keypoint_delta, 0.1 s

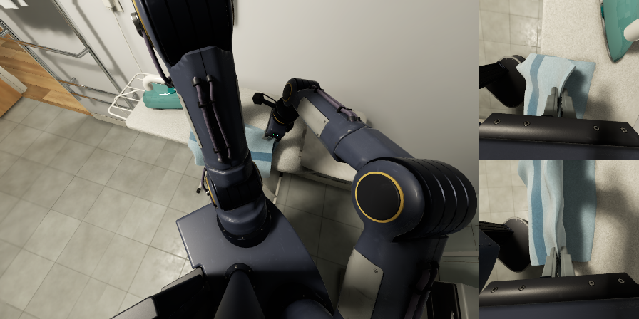R 91 567 375, -26 96 11, 27 -4 96, 5. L -131 569 458, -5 100 5, 27 -3 96, 5. Camera 1584, 0 90 44, 100 0 0

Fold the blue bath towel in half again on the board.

R500501502503500505500500496 L500502501500499498503499507
